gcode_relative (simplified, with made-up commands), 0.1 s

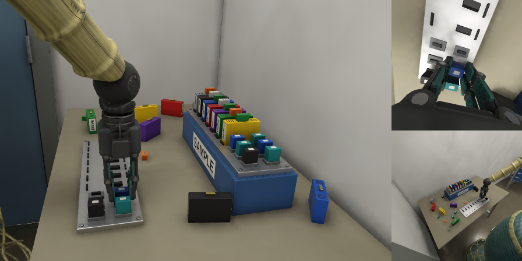R 555 -317 54, 0 0 -100, 100 3 0, 29. Base. Camera 542 -950 435, 24 90 -37, 97 -24 5

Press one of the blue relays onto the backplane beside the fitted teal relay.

G91 G1 X-0.2 Y-1.2 Z0.0 A0.0 B0.0 C0.0 S44.0
